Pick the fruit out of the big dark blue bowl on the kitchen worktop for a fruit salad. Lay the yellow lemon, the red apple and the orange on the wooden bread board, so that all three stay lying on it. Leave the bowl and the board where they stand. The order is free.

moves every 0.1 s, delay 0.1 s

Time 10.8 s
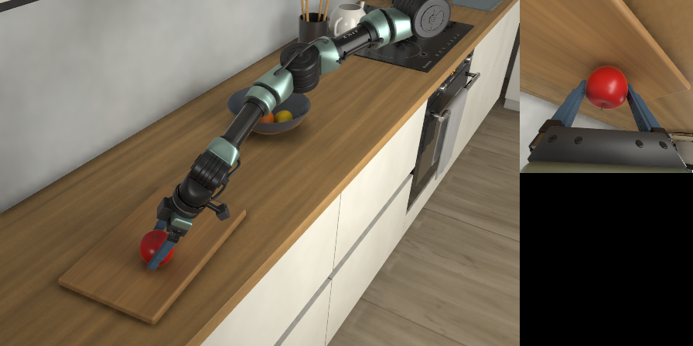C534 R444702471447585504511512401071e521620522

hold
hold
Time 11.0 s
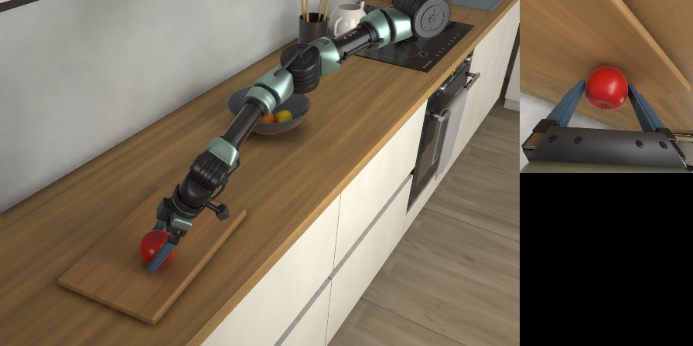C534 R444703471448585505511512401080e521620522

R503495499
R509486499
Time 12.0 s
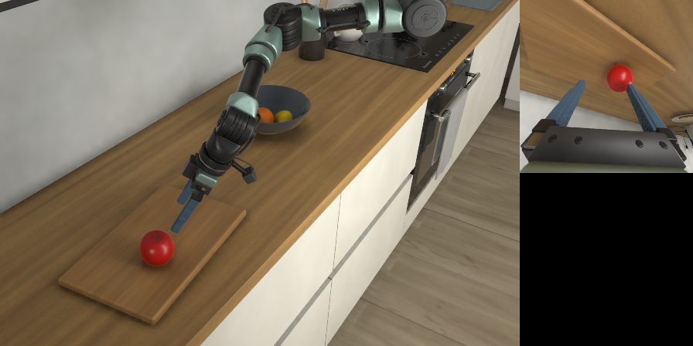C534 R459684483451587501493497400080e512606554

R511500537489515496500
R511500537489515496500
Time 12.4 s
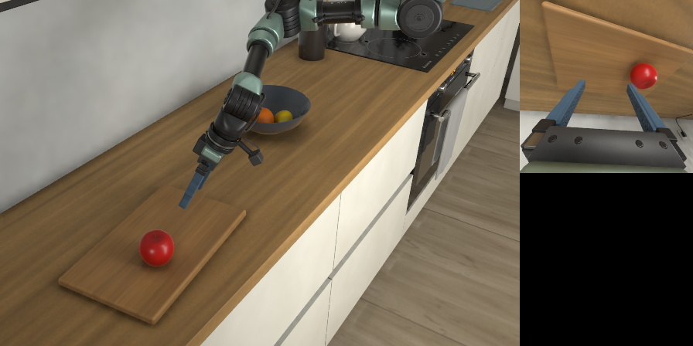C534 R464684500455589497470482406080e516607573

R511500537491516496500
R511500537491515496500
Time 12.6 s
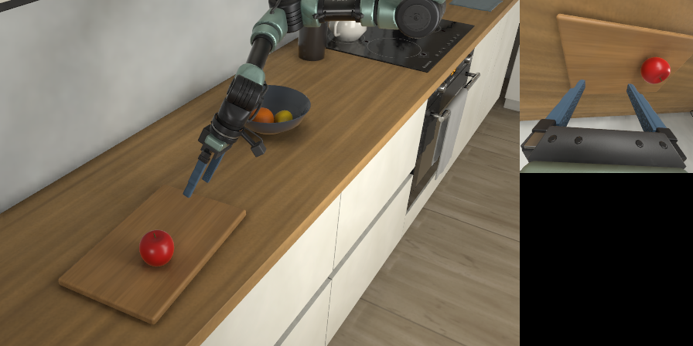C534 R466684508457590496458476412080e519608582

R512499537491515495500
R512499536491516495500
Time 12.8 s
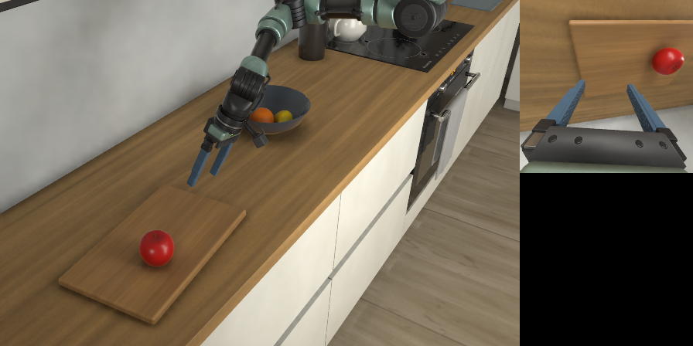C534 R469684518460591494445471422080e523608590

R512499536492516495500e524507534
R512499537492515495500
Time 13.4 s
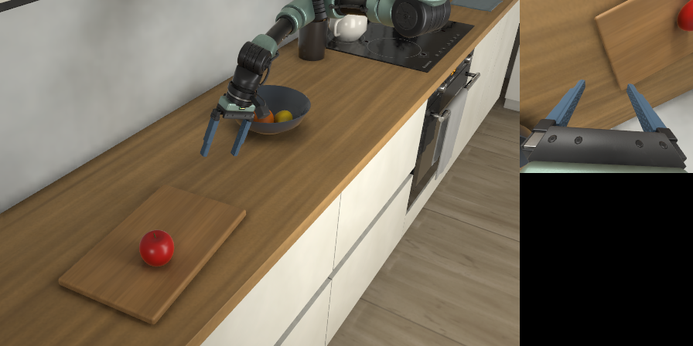C534 R477683541466594489420466450080e542612610

R511500537493516494500
R511499537493516494500
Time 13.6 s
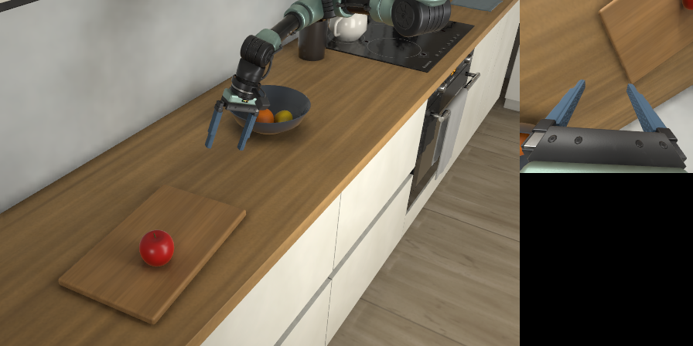C534 R479683549469594488413467463080e549612615

R511499537493516494500
R511500537493516494500
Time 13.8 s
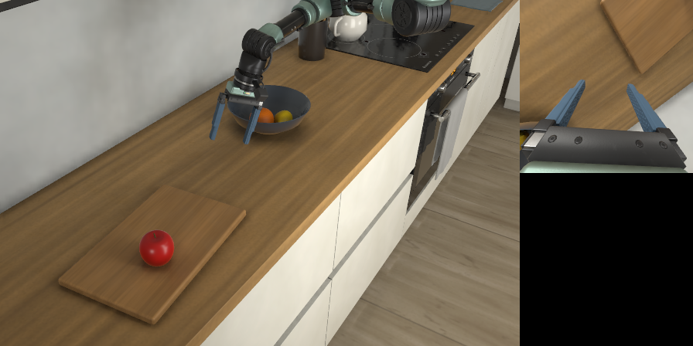C534 R482682557471595486408469476080e556612619

R511500538493516494500e529505511
R511499537494516494500
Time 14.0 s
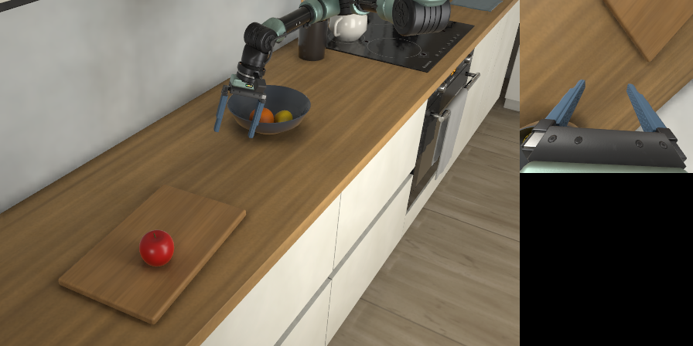C534 R485682567474595484404473492080e562613621

R511499537494516494500
R511499538494516493500
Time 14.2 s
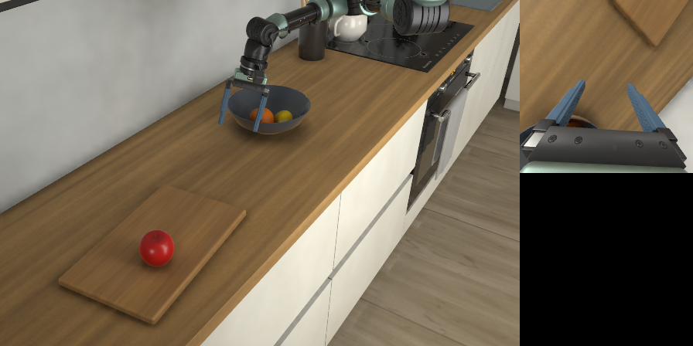C534 R487682573476596483403476502080e568614623

R511499537494516493500
R511499537495516493500
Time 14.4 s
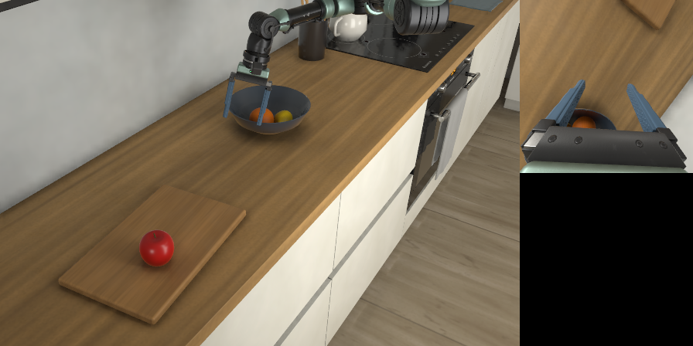C534 R489682582479596481403481515080e573613624

R512499537495516493500
R511499537495516493500
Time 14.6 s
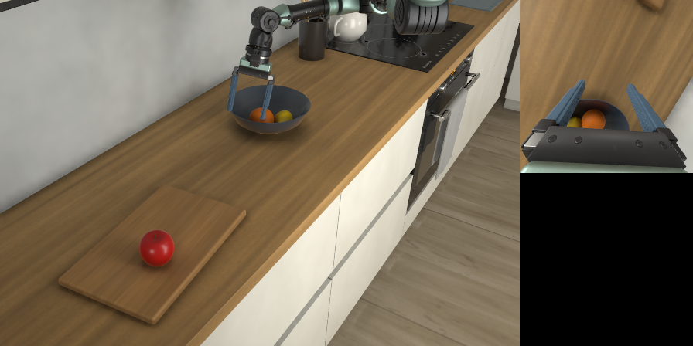C534 R492682590481596479405487528080e577613625

R511499536495516493500
R511499536496516492500
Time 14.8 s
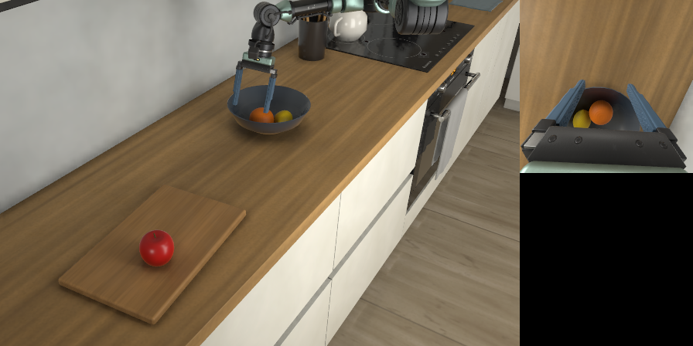C534 R495681600484596477410495543080e580613625

R511500536496516492500
R511500537496516493500
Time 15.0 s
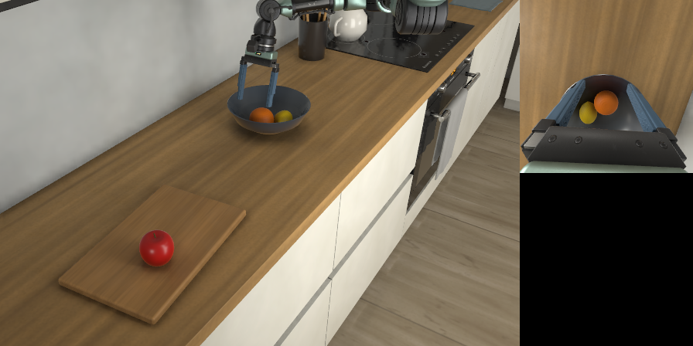C534 R497681606487596476414501551080e581612626

R511502535496516493500
R510505532497515492500
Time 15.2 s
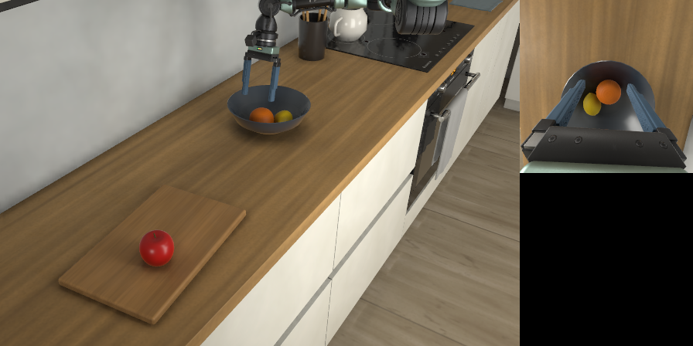C534 R499681615488596474421507561080e582612626

R507509523498512494500
R504513512499507496500
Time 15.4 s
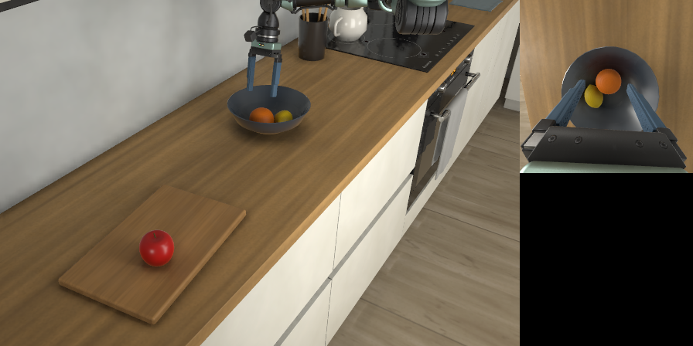C534 R502683621491596473429513569080e581612626

R502512505499504498500
hold
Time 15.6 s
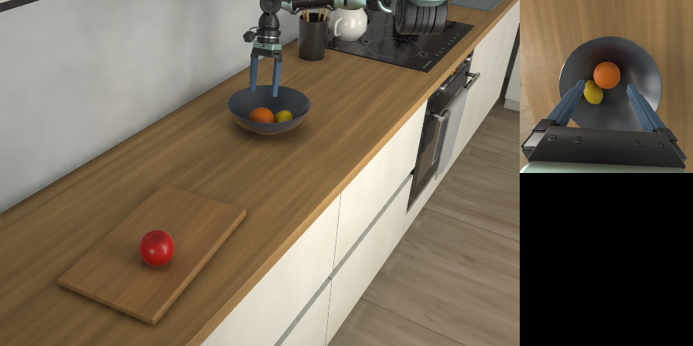C534 R502686623492596472432516572080e581613625

hold
hold
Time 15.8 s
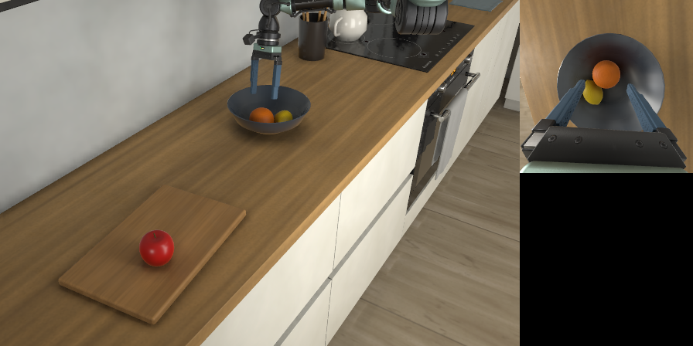C534 R502687623492596472433516573080e581613625

R500507498501500501500
R500514496502500503500
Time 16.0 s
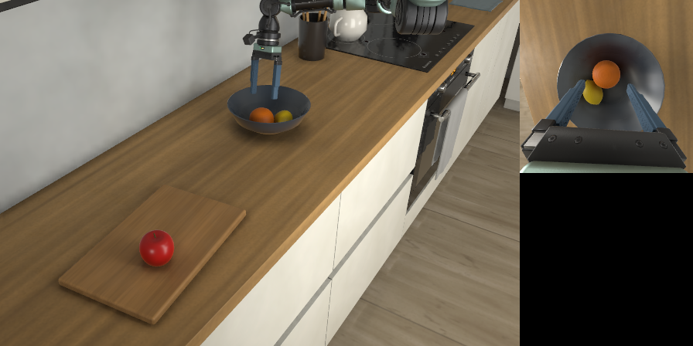C534 R502687623492596472433515573080e581614625

R500521494502500504500
R499525492502501505500e510519496
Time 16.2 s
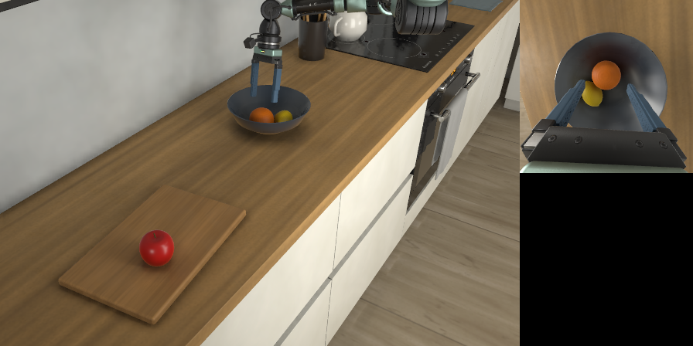C534 R502692622489596474433512573080e583616625

R499525492
R498522494
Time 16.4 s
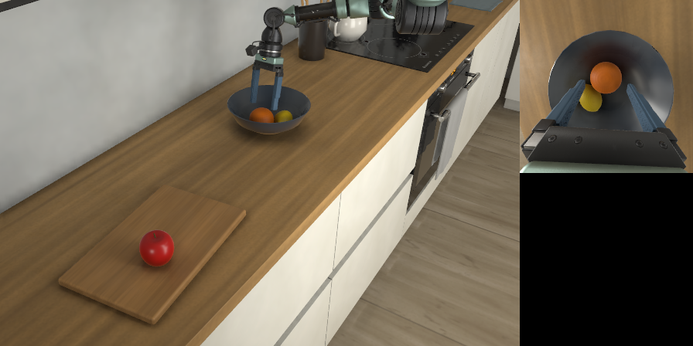C534 R502698620486596475433509574080e584621624

R497520494
R498519495
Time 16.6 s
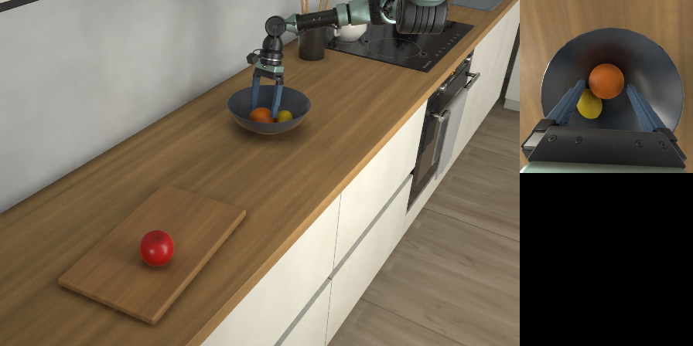C534 R502701619486596475433509574080e583623623

R498515496
R498511497
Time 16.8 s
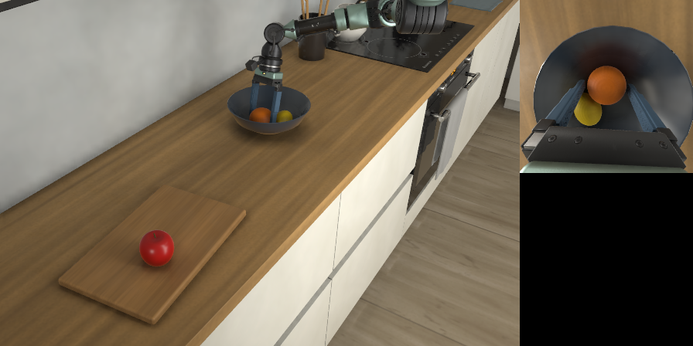C534 R501705618486596475433509574080e582624622

R499506498
hold
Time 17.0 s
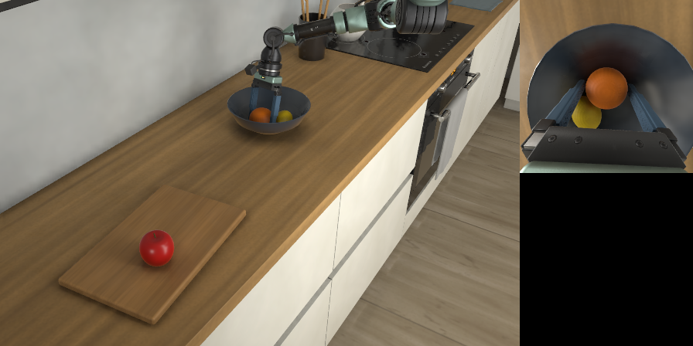C534 R501707617486596475433509574080e582625622

R500500500
hold
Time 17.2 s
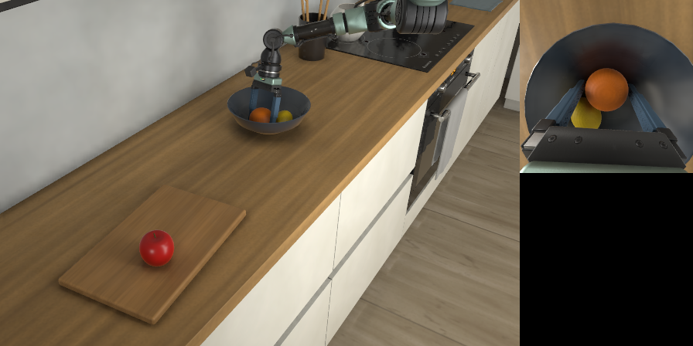C534 R501707617486596475433509574080e582625622

R500500500500500501495
hold
R500500500500500500495
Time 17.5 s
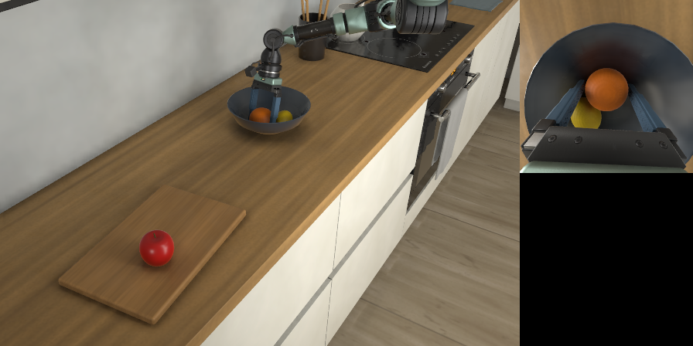C534 R501707617485596475433509574075e582625622

R500500500500500500495
R500500500500500500495
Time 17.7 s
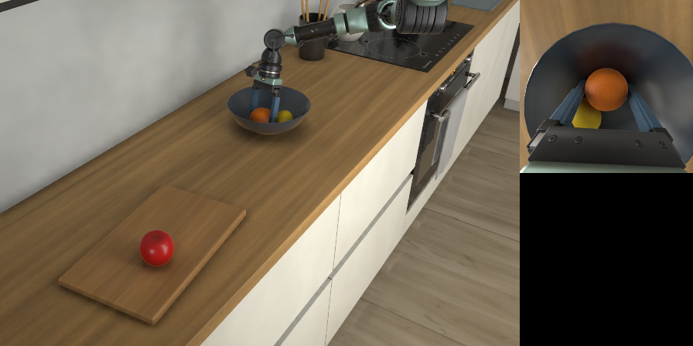C534 R501707617485596475433509574072e582625622

hold
R500500500500500500495
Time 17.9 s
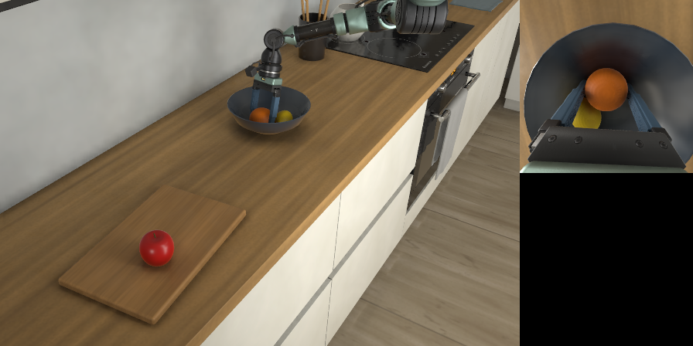C534 R501707617485596475433509574071e582625622

hold
R500499500500500500505
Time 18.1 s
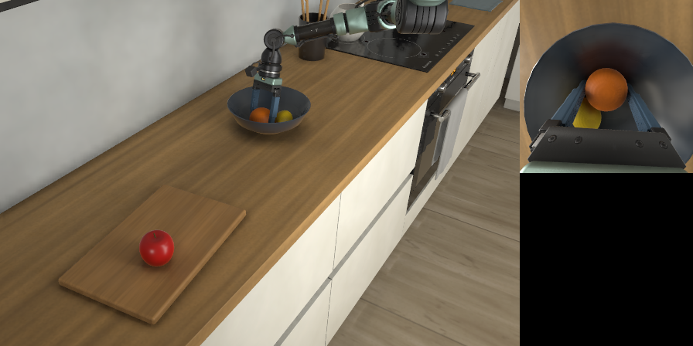C534 R501707617485596475433509574070e582625622

R500492500
R499482500500500500505
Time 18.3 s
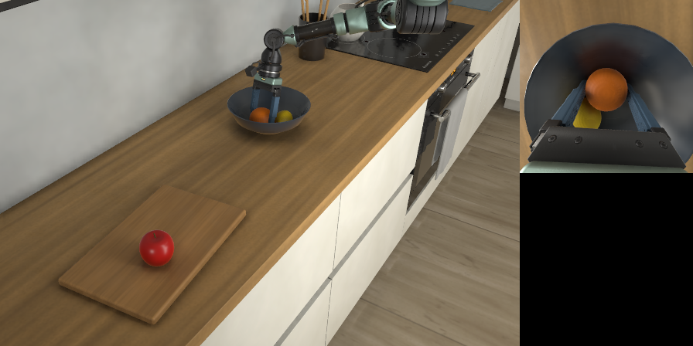C534 R501706617485596475433509574070e583625622

R499470499
R499461497
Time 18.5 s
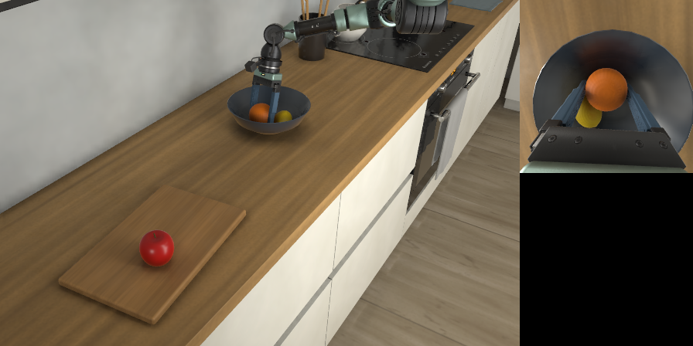C534 R500698617485596475433508574069e583622623

R497461493
R495466489
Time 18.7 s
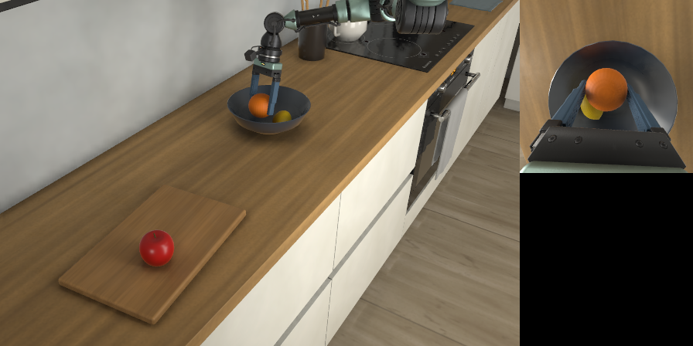C534 R500691616485596476433508574069e584617625

R495475490
R497484493
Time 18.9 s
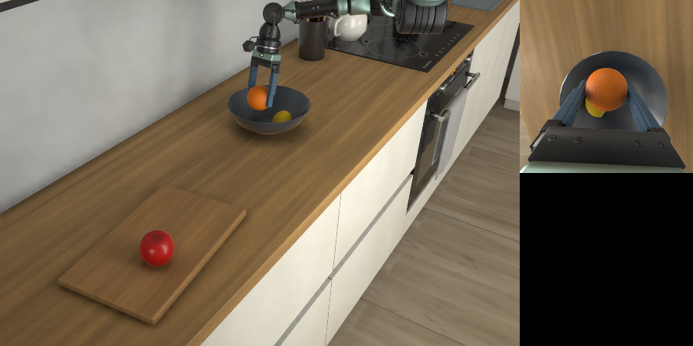C534 R499685613485596475433508574069e584614625

R498493496
R499498499500500500505
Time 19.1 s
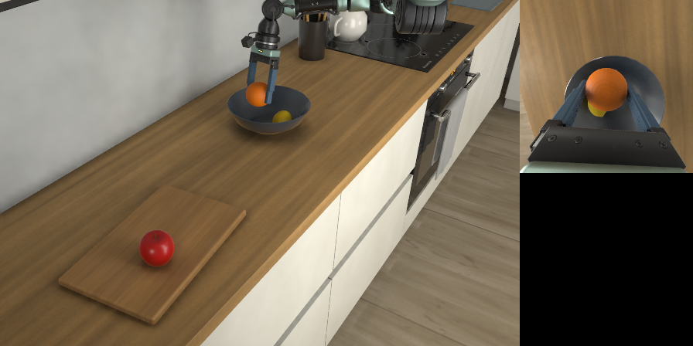C534 R498684612485596475433509574069e583614625

hold
hold
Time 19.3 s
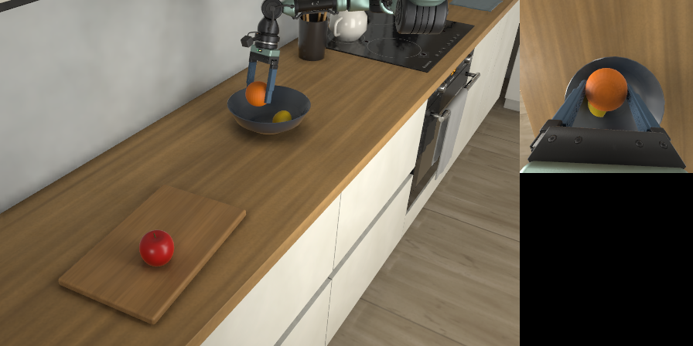C534 R498684612485596475433509574069e583613625

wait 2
R495500491
R490500481500501500500
R484501469500502500500
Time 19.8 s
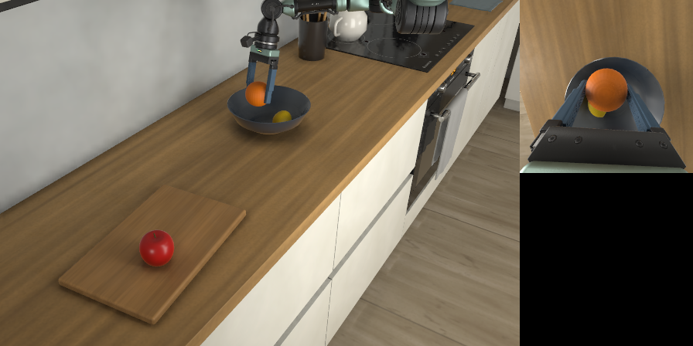C534 R497684610485596475433509574069e581614625

R480502460500502500500
R478502455500502500500
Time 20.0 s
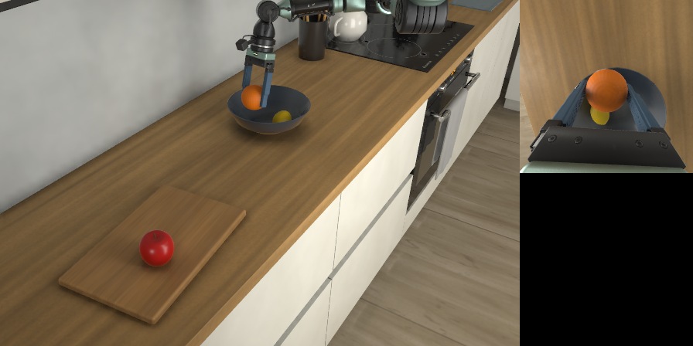C534 R492684600485596476435509575069e576614625

R477502453499503500500
R477502453499503500500e470506491
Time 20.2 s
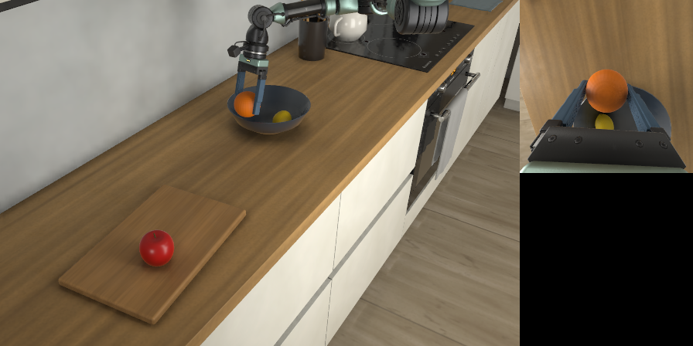C534 R488685592484596476436509576069e569614623

R477501453500503500500e469505489
R477500454500503500500e466503486
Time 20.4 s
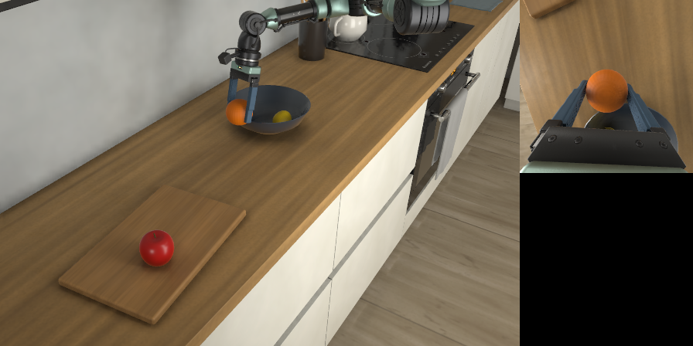C534 R482685582484596476438509578069e562616621

R477501454500503501500
R477502454500503501500
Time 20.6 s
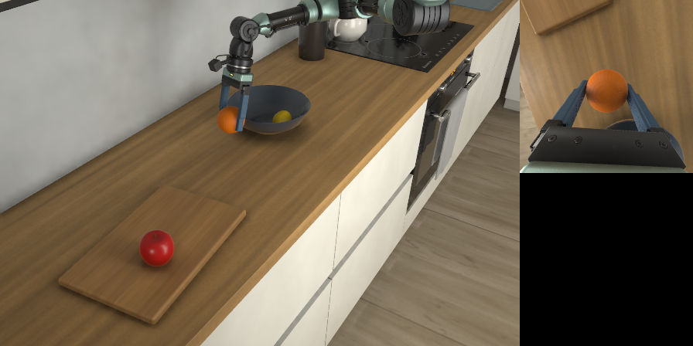C534 R477686572484596477440509579069e554616617

R477502454500502500500
R477501454500502500500
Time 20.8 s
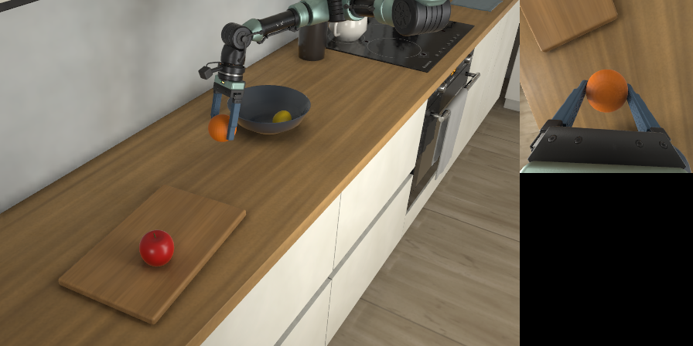C534 R471686559483596477441509581069e546616612

R477501454500503501500
R477502454500503501500
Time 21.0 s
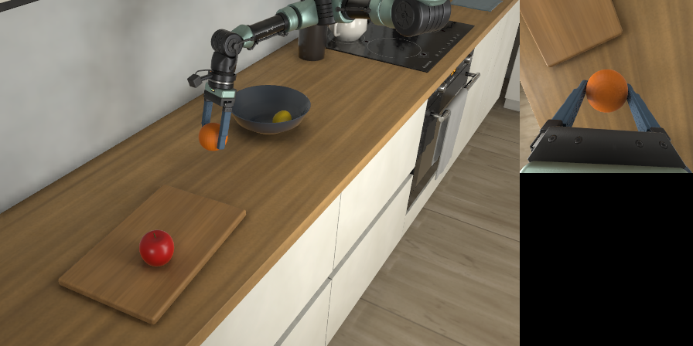C534 R465687549483596478443509582069e538616606

R477502454499503501500
R477501454499503501500
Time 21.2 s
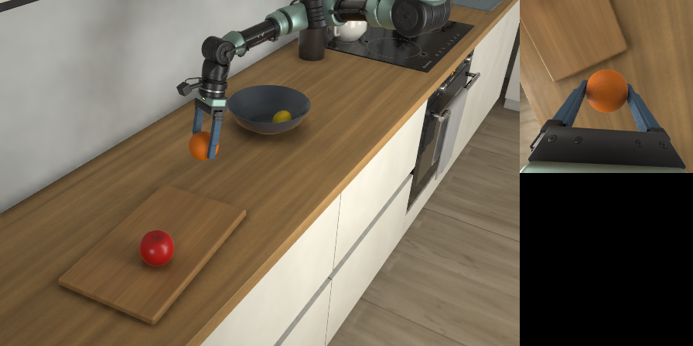C534 R462687541482596478444509583069e531617599

R477501454500503500500
R477501454500503500500
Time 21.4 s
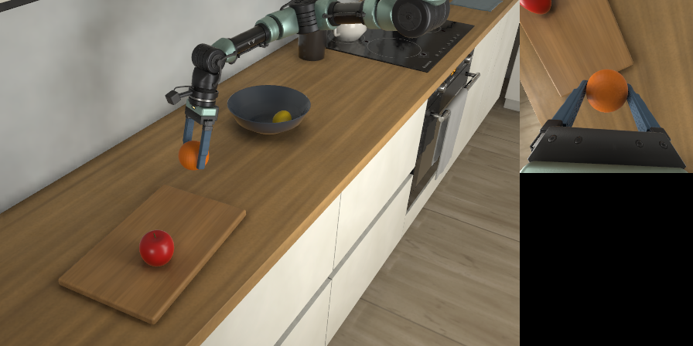C534 R456688531482596478446509584069e525617590

R476501454500503501500
R477502455
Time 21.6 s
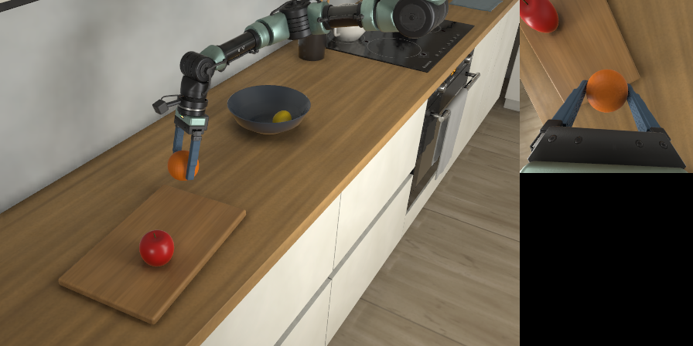C534 R451688521482596478448509585069e520617580

R478504455500502501500
R480508459500503501500
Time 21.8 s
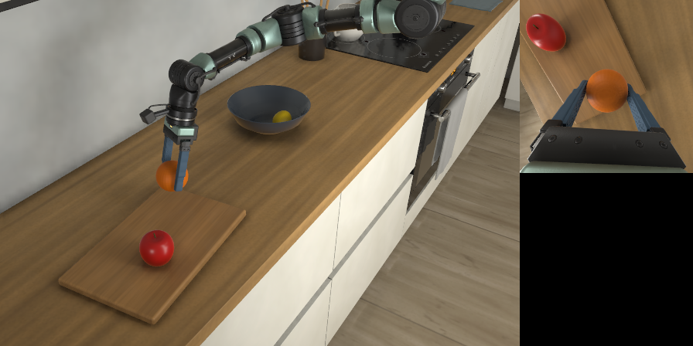C534 R446689511481596479450509586069e516617568

R482512464
R488514477499501501500
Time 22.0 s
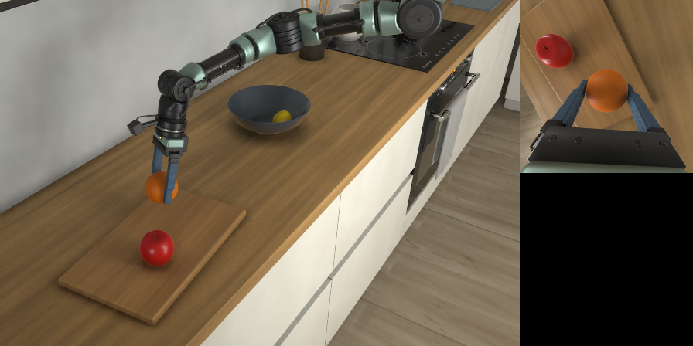C534 R441692500481596479452509587069e514617556

R494513490500501501500
R497508498
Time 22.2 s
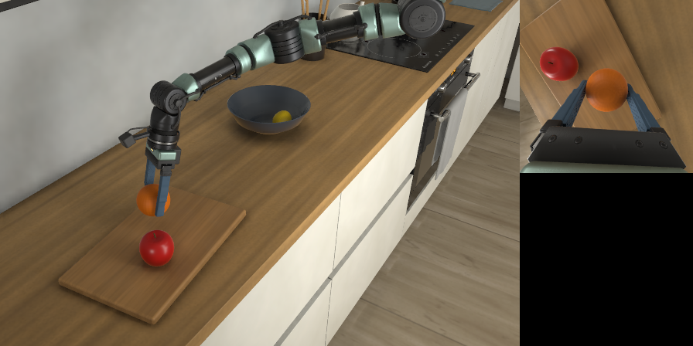C534 R439695498480596479452509587069e514619551

hold
R500499500
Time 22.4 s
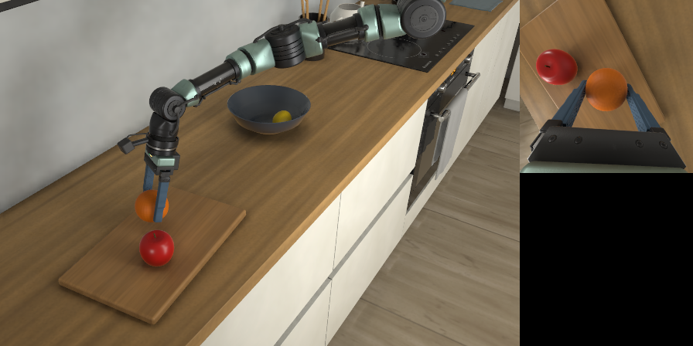C534 R439696497480596480452509587069e515619550

hold
hold
hold
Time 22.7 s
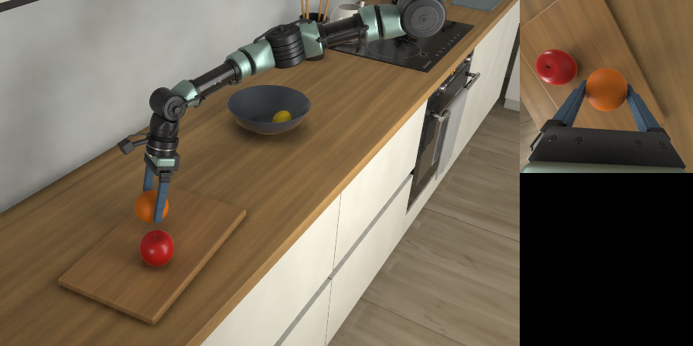C534 R439696497480596480452509587069e515619550

R500510500
R500521500
R500520499
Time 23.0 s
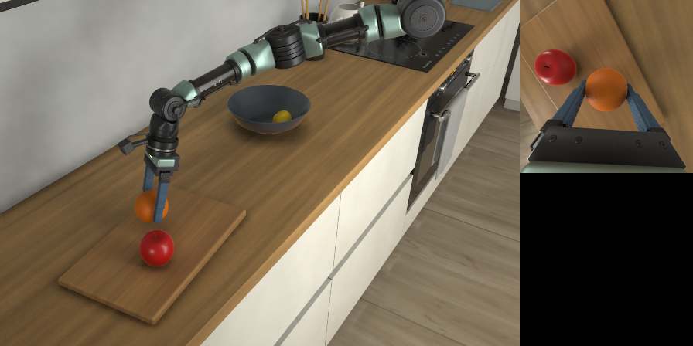C534 R439701497480596480452509587069e515621548

R500512500
R500505500
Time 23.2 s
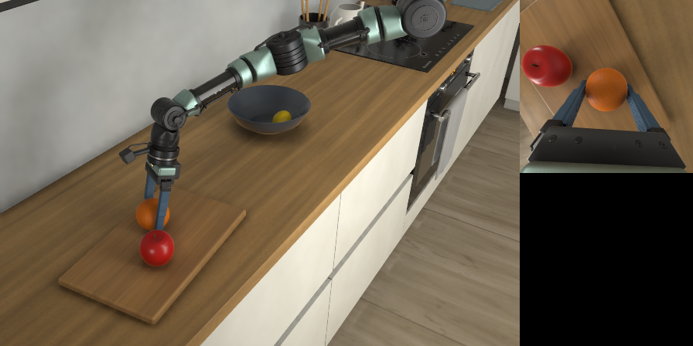C534 R439703497480596480452509587069e516623546

hold
hold
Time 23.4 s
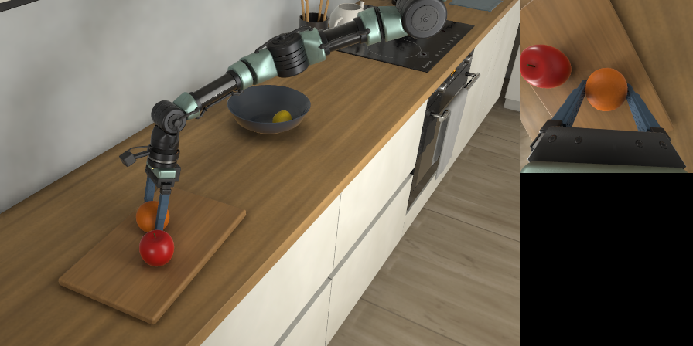C534 R439703497480596479452509587069e516623546

R500502501500500500514
hold
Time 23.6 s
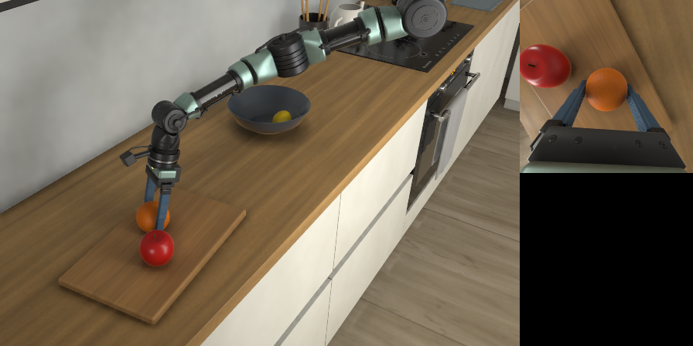C534 R439703497480596479452509587069e516623546

hold
hold
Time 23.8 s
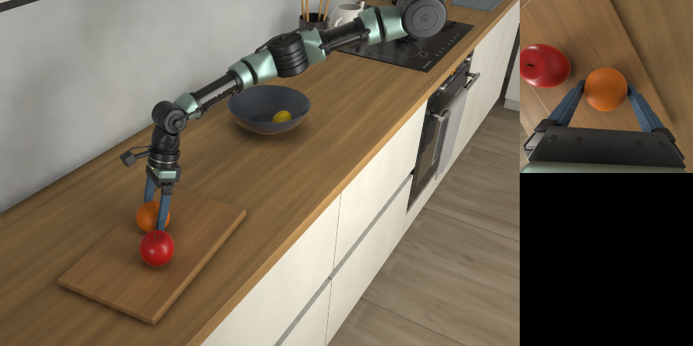C534 R439704497480596479452509587080e516623547

R501498500
R502490501
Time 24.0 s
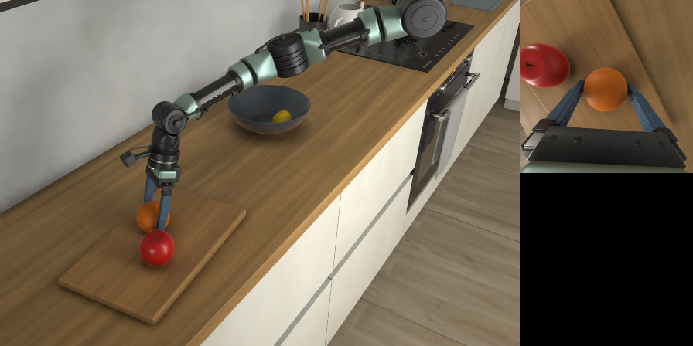C534 R439704497480596479452509587080e516623547

R503480504
R506470508
